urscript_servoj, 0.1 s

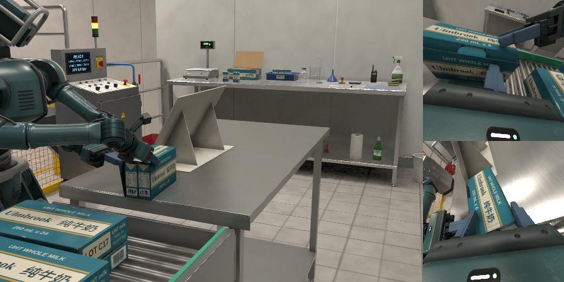R joints 71 51 -71 71 -47 66 -56, 572 -203 122, 14 84 -53, 91 -32 -26, 73. L joints 57 -4 -89 93 -15 -81 -97, 491 -167 88, 93 -26 -27, -27 -96 1, 0. Torso joints 421. Base. Camera 945 -1456 471, -13 96 -23, 99 14 0
servoj([1.2475, 0.8837, -1.2453, 1.2475, -0.8287, 1.1544, -0.9780]) # right
rq_move(86) # right
servoj([1.0029, -0.0725, -1.5511, 1.6213, -0.2705, -1.4221, -1.6939]) # left
rq_move(255) # left
set_torso([0.421])
set_base([0.000, 0.000, 0.0000])

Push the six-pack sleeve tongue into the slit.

servoj([1.2450, 0.8832, -1.2477, 1.2465, -0.8302, 1.1559, -0.9776]) # right
servoj([1.0052, -0.0716, -1.5484, 1.6151, -0.2675, -1.4156, -1.6944]) # left
rq_move(253) # left
set_base([0.000, 0.000, 0.0001])
